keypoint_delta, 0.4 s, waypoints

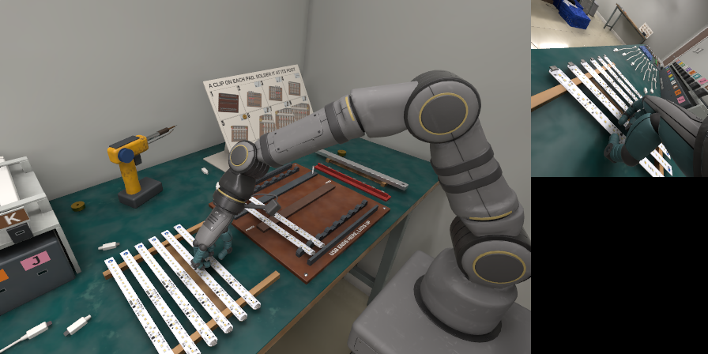R -93 444 398, 0 100 0, -73 0 -68, 10, tips 15 23 91, 14 56 91, 5 37 62. Base. Camera 450, 1 52 85, 100 -2 0

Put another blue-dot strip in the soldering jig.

R500506500496501497503501504t500503500i500498500m500500500 B500500500
